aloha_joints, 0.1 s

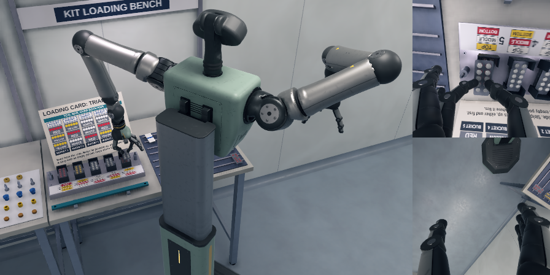R joints -28 128 32 129 -66 25 64, 411 -314 399, 0 0 -100, 0 100 0, 126, tips 0 -75 145, 23 74 147, 0 74 147, -23 74 147. L joints 37 112 -116 120 -10 -9 48, 81 524 93, 6 -4 -100, -83 56 -7, 10, tips 0 15 145, 23 -78 145, 0 -13 147, -23 -77 145. Torso joints 944. Base. Camera -956 -644 1312, 67 44 -60, 56 -83 1
[0.654, 1.956, -2.033, 2.100, -0.170, -0.166, 0.841, 0.08, 0.000, 0.015, 0.145, 0.023, -0.078, 0.145, 0.000, -0.013, 0.147, -0.023, -0.077, 0.145, -0.481, 2.242, 0.561, 2.248, -1.159, 0.429, 1.113, 1.00, 0.000, -0.075, 0.145, 0.023, 0.074, 0.147, 0.000, 0.074, 0.147, -0.023, 0.074, 0.147, 0.944, 0.000, 0.000, 0.000]

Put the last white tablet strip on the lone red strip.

[0.651, 1.929, -2.062, 2.072, -0.136, -0.163, 0.837, 0.00, 0.000, 0.002, 0.139, 0.023, -0.078, 0.145, 0.000, 0.008, 0.137, -0.023, -0.077, 0.145, -0.482, 2.242, 0.560, 2.247, -1.159, 0.429, 1.111, 1.00, 0.000, -0.075, 0.145, 0.023, 0.074, 0.147, 0.000, 0.074, 0.147, -0.023, 0.074, 0.147, 0.944, 0.000, 0.000, 0.000]
